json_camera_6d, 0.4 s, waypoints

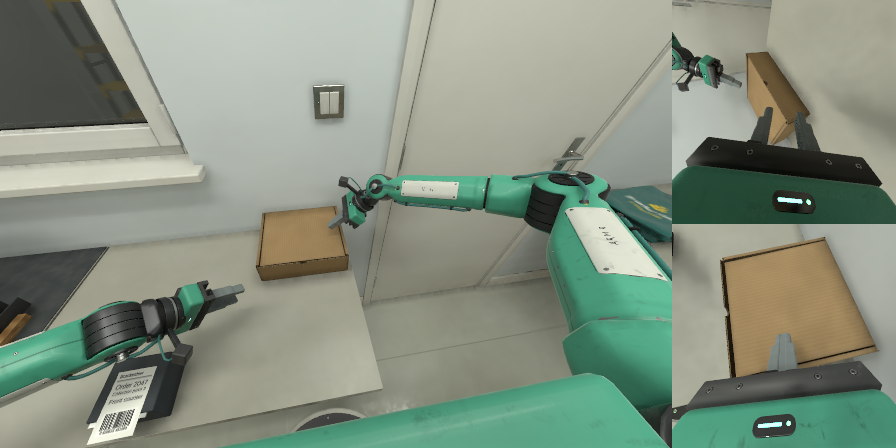R -13 2 746, -69 51 51, -6 -75 66, 0. L -246 171 543, 56 -2 83, -56 72 40, 33. Base. Camera 647, 0 -73 -69
{"right": {"position": [-0.013, 0.002, 0.746], "rotation": [-0.718, -0.429, -0.548, -0.058, -0.748, 0.662], "gripper": 0.000}, "left": {"position": [-0.246, 0.171, 0.543], "rotation": [0.604, 0.692, -0.395, -0.562, 0.722, 0.404], "gripper": 0.033}, "base": [0.000, 0.000, 0.000]}

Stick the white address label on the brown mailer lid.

{"right": {"position": [-0.014, -0.014, 0.756], "rotation": [-0.717, -0.430, -0.548, -0.057, -0.748, 0.661], "gripper": 0.003}, "left": {"position": [-0.335, 0.232, 0.455], "rotation": [0.749, 0.455, -0.483, -0.132, 0.816, 0.563], "gripper": 0.033}, "base": [0.000, 0.000, 0.000]}
